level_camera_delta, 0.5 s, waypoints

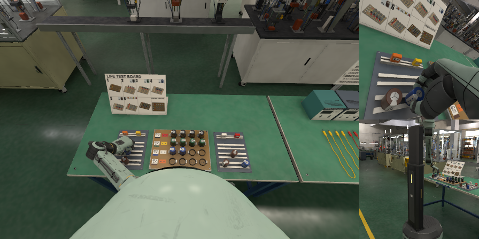R -328 915 410, 0 100 0, 60 1 80, 26, tips 19 32 148, 31 77 150, 8 75 149, -14 49 73. Base. Head 0 55. Camera 978, 0 82 57, 100 0 0

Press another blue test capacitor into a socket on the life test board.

R522437499500502500484t504530491i498483495m499488495r500502494 B500500500
